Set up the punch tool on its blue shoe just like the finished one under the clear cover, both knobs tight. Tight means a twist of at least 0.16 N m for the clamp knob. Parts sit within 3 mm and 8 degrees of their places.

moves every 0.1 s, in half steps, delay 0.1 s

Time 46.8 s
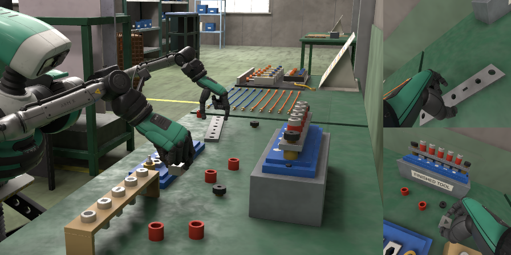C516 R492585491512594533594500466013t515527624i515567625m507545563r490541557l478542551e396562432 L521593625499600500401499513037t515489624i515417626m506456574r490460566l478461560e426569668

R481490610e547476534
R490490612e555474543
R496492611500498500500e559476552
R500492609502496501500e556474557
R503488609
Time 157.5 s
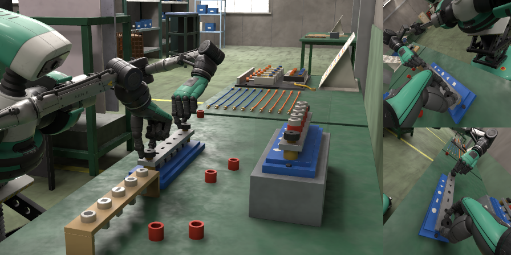C516 R475584507499600500549500587012t516528624i516564625m506545563r490543556l478542551e402557436 L496585569499600498564502577005t529466623i515437625m507455562r490457556l478458551e455559639

L503502497500500500500
hold
hold
hold
L508502496503496500500t493496499i501509497
L511502496506474499500t492498499i501507498m500500501r500500501l500500501
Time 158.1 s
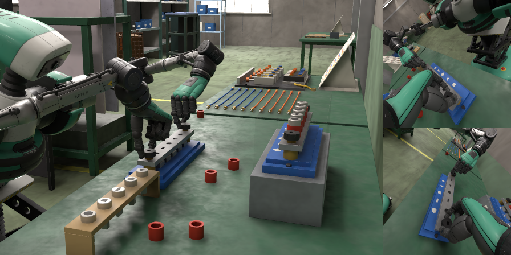C516 R475584507499600500549500587012t516528624i516564625m506545563r490543556l478542551e402557436 L495585569499600498563502577005t527466623i515438625m507455562r490457556l478458551e455559639

Ri501488496 L514502496506446499500t492505501i500499500m500502504r500500503l500500503
L514502499504420498500t492511501i500491500m500501506r500502507l501502506e462502554
L511502499503400500500t492512501i500490500m500501509r500502508l501502507e450502563
L506502499500392500500t490510501i499492500r500502506e445502563
Rt494512496i502486496 L500504500500392500500t493505500i500496500m500500506r500501503l500501503
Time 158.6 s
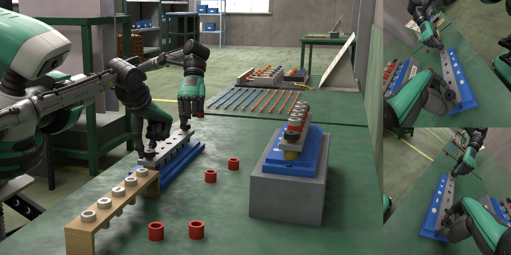C516 R475585507499600500549500587012t516528624i516564625m506545563r490543556l478542551e401557436 L497585569500600501504499600020t520478624i515429625m507457570r490459564l479460558e448559649

Rt494513496i502485496 L498500499500392500500t496501500
L498502499502390501500r500500501e472488521
L501502498503390500500t500499500i500501500
L501500498501392498500
Rt493512497i501487496 L501502498501392498500
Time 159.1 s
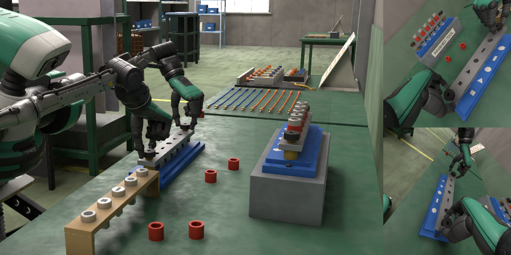C516 R475584507499600500549500587012t516528624i516564626m506545563r490543556l478542551e401557436 L497585569499600500418499558023t515480624i515427625m507457574r490460566l478461560e439558657

Rt494510497i501488496 L503500500501394498500
L503500500503408500500
Rt494509497i501489497 L503500500504430498500
L501500498504460498500
Rt494510497i501488497 L501500498503484500500
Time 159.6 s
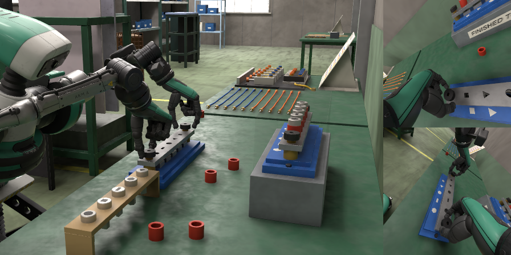C516 R475584507499600500549500587012t516527624i516564625m506545563r490543556l478542551e401557436 L497585569500600499401500483023t515480624i515427625m507457574r490460566l478461560e446549647

Rt494511497i501487496
Ri502487496
L501500498500504500500t500497500i500502500
L501500498500518500500t500495500i500505500
L500500500500534500500t500495500
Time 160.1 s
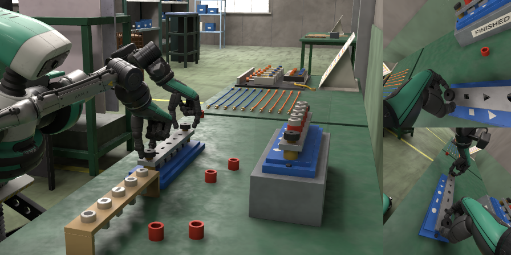C516 R475584507499600500549500587012t516528624i516564625m506545563r490543556l478542551e401557436 L497585569500600500402500482021t515478624i515428625m507457574r490460566l478461560e447548645

L500500500500546500500t500495500i500505500
L501500498500554500500t500496500i500505500
L501500498498556499500t500498500i500501500
L501500498498556499500t500490497i501511497m500500498r500500499l500500499e478522529
L502500501499556502500t501480494i503520494m500500497r500500497l501500497
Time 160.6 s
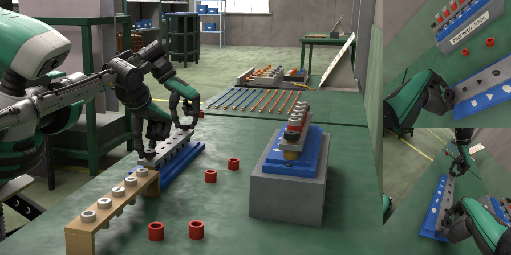C516 R475584507499600500549500587012t516528624i517564625m506545563r490543556l478542551e401557436 L497585569500600500404500527015t516474625i515432626m507457574r490460566l478461560e443555653

L503500500499556502500t501477492i503523492m500500497
L501498498498556499500t499480493i504521492m500500497r500500497l501499497
L500498497498556499500t497479494i504521493m500500497r500500497l501499497
L501498498500556500500t495480494m500500497
L501498498500554500500t493480494m500500497r500500497l500500498e500500500
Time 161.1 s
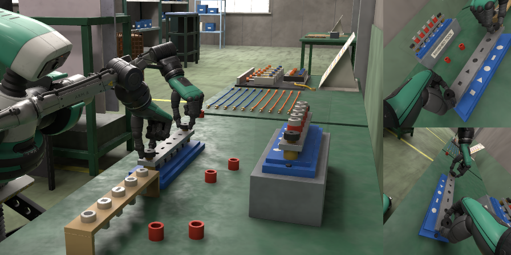C516 R475584507499600500549500587012t516527624i517564625m506545563r490543556l478542551e402557436 L497585569500600500430500571011t521471624i515434625m507457570r490460561l479460555e440560657

L501498498499542502500t490482494i503520494m500500497l500500498
L503498503500528500500t490484495i502518495m500500497r500499497l500500498
L505498504500522500500t489485495i502516495m500500497l500499498
L506498502500520500500t488488496i503515496m500500497r500499498
L506498502500518500500t488490497i503513496m500499498l500499499
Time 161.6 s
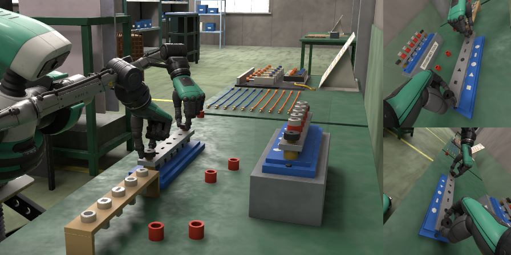C516 R475584507499600501549500587012t516528624i517565625m506545563r490543556l478542551e402557436 L497585569500600500455500590010t523470624i515435625m507457565r490459558l479460552e441560657

R503500500500500500500 L503500500500496500500t488491497i503512496r499499499l500499499
Lm500499499
Li501510497
R504500498 Lr500499499
hold
L503502500500500500500
R504500498
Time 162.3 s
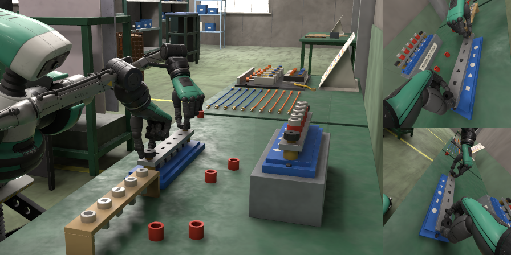C516 R475585507499600501549500587011t515528624i516564625m506545563r490543556l478542551e402557436 L496585568500600499456501590010t520471624i516437625m507455563r490457556l478459551e441561657

hold
L506500502
Rt497508497i501491497 Lt494492498i501507498
Rt499503499i500497499 L509500505t497497499i500503499
R508500496t500499500i500501500 L510500506t500501500i500499500
R509500495t500499500i500501500 L511500509t499501500i500499500
R511500493t499498500i500501500 L512500510t498502500i500499500
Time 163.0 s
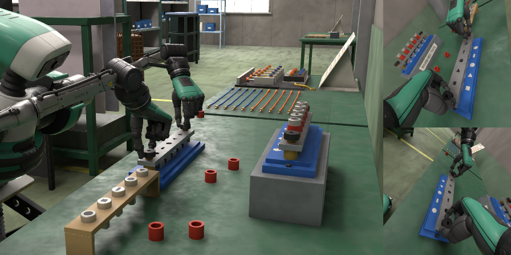C516 R475585507499600501549500587013t517527624i517566625m506545563r490543556l478542551e402557436 L496585568500600499456501590012t520473624i516435625m507455563r490457556l478459551e441561657

R509500495t499498500i500501500 L509500508t499502500i500499500
Rt499495500i500504500m500500501r500500501l500500501 L506500505t498505500i500497500m500500501r500500501l500500501
R501498498t499495500i499506500m500499505r500500503l501498503 Lt497506500i500495500m500501505r500500503l500500503
R500498500m500500506r500499503l501497504 L499500502t497504500i499494500m500502507r500501503l500501503
Rt500499501m500500506r500498506l500499504 Lt497502500i499497500m499502507r500502507l501502505
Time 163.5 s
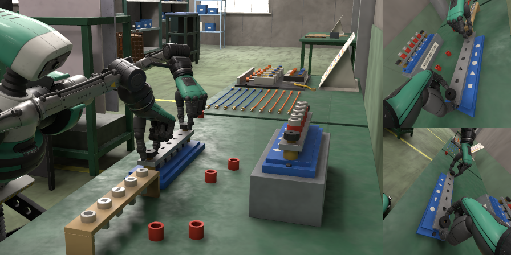C516 R477585506499600501549500587022t515521624i516572626m506544566r490542558l478541553e402557436 L498585570500600499456501590021t517479624i516429625m507456566r490458558l478459553e441561657

Ri499500500m500500506r500499504l500499502 Lm499500506l500501503
Rm500499505r500500504l500500502 Lt499500500m499499504r500500504l500500503
Rr500500502 Lm500499503r500500502l500500502
Rr500500502l501500502 Lr500500502
Rr500500502 L497498500
Rm500500501r500500502l500500502 Ll501500501
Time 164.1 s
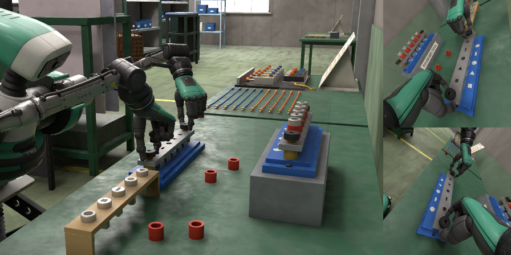C516 R477585506499600501549500587023t515521625i515573626m507544574r490541564l478540557e402557436 L498585570500600499456500590023t515480624i515427625m506457574r490459565l478460558e441561657

Rl500500502 L499498502
Rr500499501
Ll500501501
Rt500507500i500494500 L498500499t500495500i500504500
R497500500 L497500497
R494500501t500507500i500494500 L495500496t500495500i500504500
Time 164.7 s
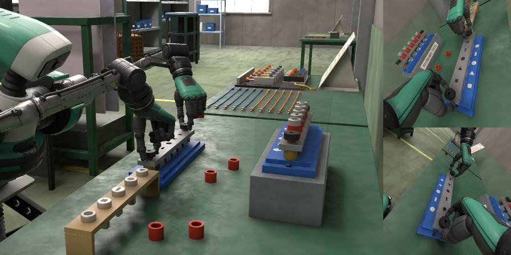C516 R477585506499600501549500587018t515524625i515570626m507543574r490540566l478540560e402557436 L498585570500600499456500590020t515477624i515429625m506457574r490459566l479461560e441561657

Rt500503499i500497499 Lt500496500i500504500
R497498500500506500500t501509497i501491497m500500498r500500498l501500499 L498498499500504500500t500496500i500504500
R499498502500516500500t501516495i502484495m500500497r500500497l501500497 L500498500500516500500i500505500
R499498502500524500500t502520494i503481494m500500497 L499498502500526500500t500491498i501509498m500500499r500500499l500500499
R500498500500528500500t503523493i504478493m500500497r500500497 L499498502500528500500t501481494i503518494m500500497r500500497l501500497
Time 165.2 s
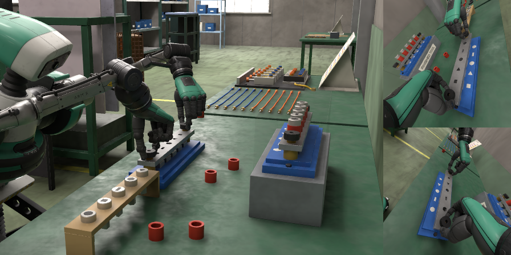C516 R476585506499600501555500583013t514527624i515567625m507544572r490540564l479540558e401557436 L497585569500600500463500593014t516474625i515432626m506457574r490459566l478461560e441561656

R500498500500528500500t504523492m500500497r500500497l500500498 L500498500500528500500t501478492i504522492
R497498500500528500500t505523492i503478492m500500497l500500498 L498498499500528500500t500481493i503520493m500500497r500500497l501499497
R498498499500528500500t506523493i501479493m500500497r500500497l500500498e486482498 L497498500500528500500t498481494i503521493m500500497r500500497l501499497
R498498499498528499500m500500497r500500497l500501498 L497498500500528500500t497479494i502521493m500500497
R498498499498526499500t509522493i501480493m500500497l500501498 L497498500500526500500t496479493i503522492m500500497r500500497l500500498
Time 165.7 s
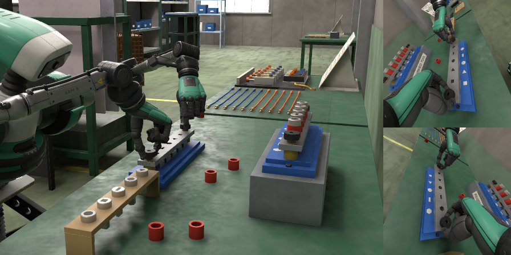C516 R476585506499600501575500566012t510528624i516566625m507544568r490540560l479540555e398554434 L497585569500600500488500599012t519471624i515433625m506457569r490460561l479460555e444562654

R500498497500518500500t511520494i502482494m500500497r500501498l500501498 L500498500500518500500i504522493m500500497l500500498e506492490
R498500499500498500500t513518495i502484495m500500497r500501498l500501498 L498498499500498500500t495482494i504521493m500500497r500499497l500500498
Rm500501498
Rt513519495r499501499 Lt493482494m500499497r500499498l500499499
Rt513519495m500501499l500501499
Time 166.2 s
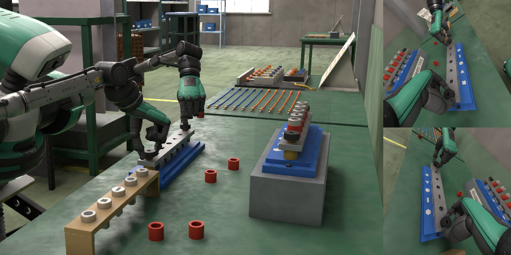C516 R476585507499600501578500562012t510528624i515566625m507544563r490541557l478541552e397553434 L497585569500600500493500600011t520471624i515433625m506456565r490459558l479460552e445561653

hold
Rt514518495i502485496r500502499 Lt493482494i503520494m500499499r499499499l500499499
L500498500500510500500t493483494
Rt513517495i501487496 L500498500500518500500i503519494
Rt512516496 L500498500500522500500t492484495r500499499
L498498499500524500500
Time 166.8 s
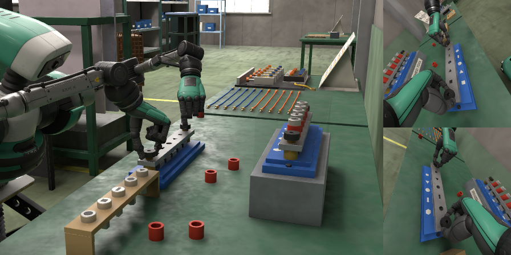C516 R476585506499600501578500562013t512528624i516566625m507545563r490543556l478542551e397553434 L497585569499600500499500600013t519471624i515433625m506455563r490458556l478458551e446561652

Rt512518495i501485496 L498498499500526500500
Ri501484495 L500498500500526500500t491484495
Rt504517495 L502498501500516500500
Rt499513496 L503498500
hold
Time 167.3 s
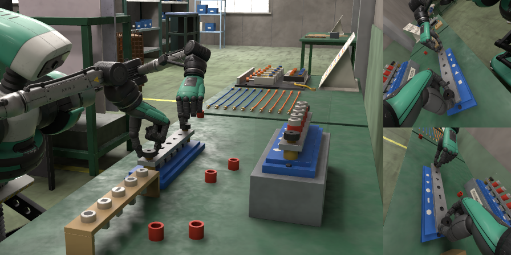C516 R475585507499600501578500562009t523531624i515566625m507545563r490543556l478542551e397553434 L497585569499600500519500598012t518471624i515433625m506455563r490457556l478458551e449561649

hold
Rt497512496i502484495 L506500499t491482494i504521493
L507500498501502498500t493475491i505527490
L507498498501510498500t492474490i505528489
Rt496513496 L507498498498520499500
L506500499498524499500
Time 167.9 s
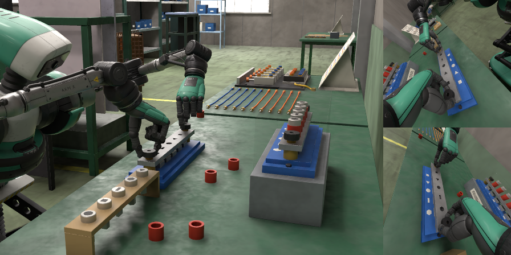C516 R475585507499600501578500562010t521531624i515566625m507545563r490543556l478542551e397553434 L497585569499600500522500598012t519471624i518434625m506455563r490457556l478458551e450561648

R501500498i503483495 L501500498502492501500i500527489
hold
hold
Rt496513496 Lt497473490i505527489
hold
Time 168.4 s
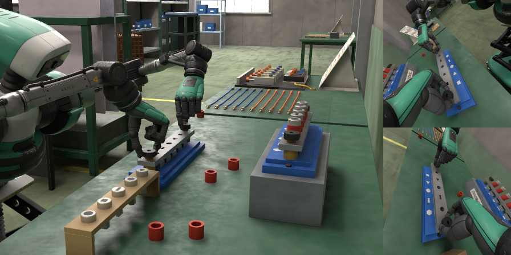C516 R475585507499600501579500562010t520531624i515566625m507545563r490543556l478542551e397553435 L496585569498600501523500597012t514471624i515435625m506455563r490457556l478458551e450561648

Rt497507498i501490498 Lt498485495i503515495
R503498497t500501500i500499500 L507498498t499499500i499501500
Rt500499500i500501500 L507496498t499501500i499499500
Rt500499500i500501500 Lt499501500i499498500
R501492498t499498500i500502500 L504492498t499501499i499499499
R501478498t499498500i500502500 L501478498t499502499i499498499
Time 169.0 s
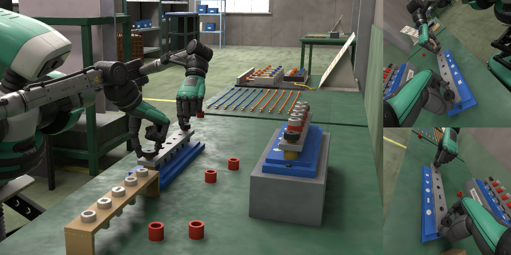C516 R475585507499600501579500562013t521529624i515568625m507545563r490543556l478542551e397553434 L497585569499600500523500597016t516474625i516432625m506455563r490457556l478458551e450561647

R498468493t497492500i500506500m500499504r500499502l500499501 L504468495501498498500t499505500i499496500m500500501r500500501l500500501
R494464479t495491500m500498507r500498506l501498505 L512466486501494498500t499508500i499493500m500501505r500500503l500501504
R489468457t495495500i500502500m500498507l500499503 L524478468500486500500t500506500m500502507r500501503l500501503
R484478429500502500500m500500506r500499503l501498505 L545496444498474499500i500497500m500502508r500502506l501502505e522484464
R480488408500504500500m499501505r500500502l500500503 L557512425498466499500m500500506r500501504l500500503e527484452
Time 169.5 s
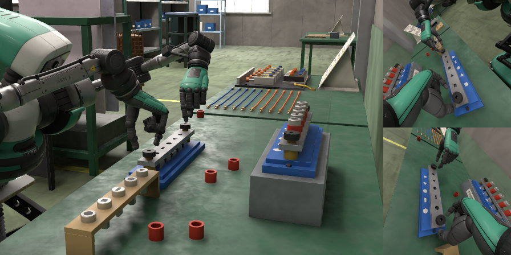C516 R474577502499600501579500562024t517520624i515574625m507543569r490541561l478541554e394552434 L500578566499600501518500598026t514481624i515426625m506456567r490458559l478459554e452558643

R478496401500504500500r500500502l500500502 L564518418501464498500m500500504r500500504l500500503e528484442
R477500400l500500502 L566524417501462498500m500500503r500500502l500500502e530486436
R480500400500504500500m500500501r500500502 L568524416500462497500r500500502
R478500401499504502500r500500502 L565522419498464496500r500500502
R478498401499504502500r500500502l501500501e455514488 L561520424498466496500r500500502l501500501
